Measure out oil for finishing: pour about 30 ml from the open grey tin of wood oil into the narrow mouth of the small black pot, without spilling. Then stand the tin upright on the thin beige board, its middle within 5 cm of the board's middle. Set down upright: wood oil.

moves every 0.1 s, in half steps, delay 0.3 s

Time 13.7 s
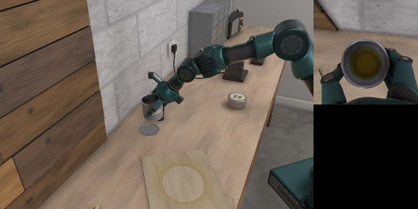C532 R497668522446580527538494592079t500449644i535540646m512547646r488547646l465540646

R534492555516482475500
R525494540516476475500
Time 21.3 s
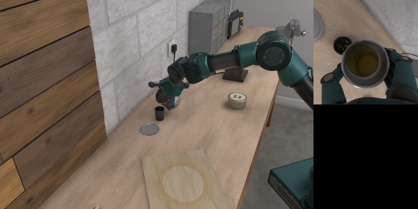C532 R512674548484583554494445583079t500449644i535540646m512547646r488547646l465540646

R500500500501500498500
hold
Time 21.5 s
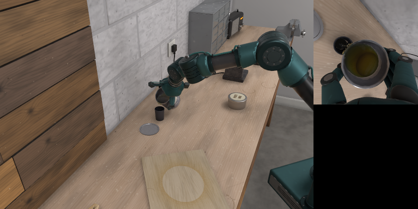C532 R512674548483583554494445583079t500449644i535540646m512547646r488547646l465540646

hold
hold
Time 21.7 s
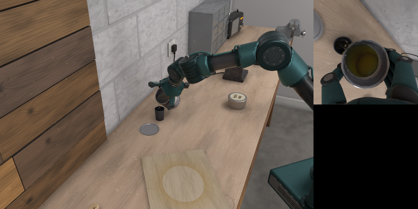C532 R512674548484583554494445583079t500449644i535540646m512547646r488547646l465540646

hold
hold
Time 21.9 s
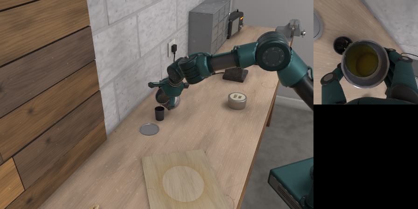C532 R512674548484583554494444583079t500450644i535540646m512547646r488547646l465540646

hold
hold
